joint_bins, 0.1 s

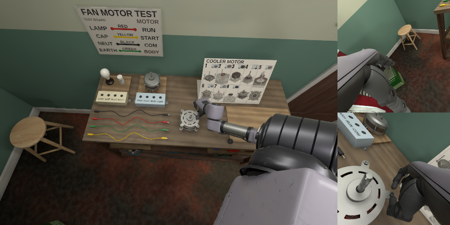R joints -33 29 93 -12 -39 70, 266 -503 77, -1 0 -100, 76 -65 -1, 7, tips 15 31 108, 22 62 110, 5 44 72, -11 41 64, -27 37 58. L joints -52 49 123 -4 -37 59, 265 414 197, 0 0 -100, -99 -14 0, 96, tips 15 12 123, 26 -105 124, 5 -106 125, -16 -106 122, -40 -102 103. Torso joints 662. Base. Head -57 65. Camera 193 -51 953, 23 -35 -91, -84 -54 0

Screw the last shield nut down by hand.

126 136 128 159 143 83 17 128 128 128 128 128 128 128 128 129 128 128 128 128 128 129 128 128 128 128 128 128 255 128 128 128 128 128 128 128 128 128 128 128 128 128 128 128 128 128 128 128 128 128
